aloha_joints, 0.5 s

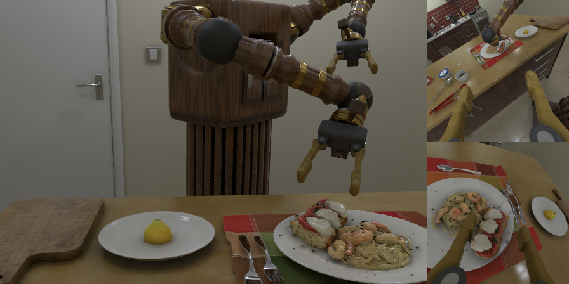R joints 84 36 72 82 47 102 122, 556 -383 102, 15 -78 -61, -95 -28 12, 79. L joints 140 47 31 141 -26 10 123, 383 69 275, 37 -79 -49, -92 -37 -9, 100. Torso joints 529. Camera 909 -1105 339, -64 74 -21, 75 66 0
[2.444, 0.823, 0.542, 2.460, -0.453, 0.171, 2.142, 1.00, 1.469, 0.626, 1.261, 1.435, 0.817, 1.777, 2.126, 0.79, 0.529]

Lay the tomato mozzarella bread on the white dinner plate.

[2.445, 0.822, 0.541, 2.460, -0.452, 0.172, 2.142, 1.00, 1.559, 0.789, 1.188, 1.779, 0.608, 1.613, 2.057, 0.87, 0.529]
